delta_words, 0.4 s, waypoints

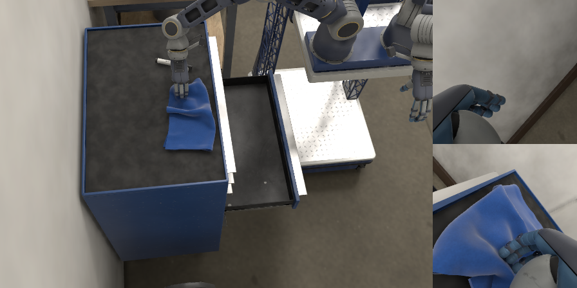R -69 1327 923, 1 100 1, 9 1 -100, 47, tips 13 11 104, 18 70 104, 4 73 104, -10 67 102. L 579 1082 710, 0 100 0, -12 0 99, 81, tips 13 10 103, 18 -89 104, 3 -89 105, -11 -90 102. Camera 1745, 3 88 47, 100 -3 0

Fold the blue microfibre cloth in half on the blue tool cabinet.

R left 1 up 3 away 1 close 6t500500500i500495502m500493502r500500500 L right 0 tipaway 0
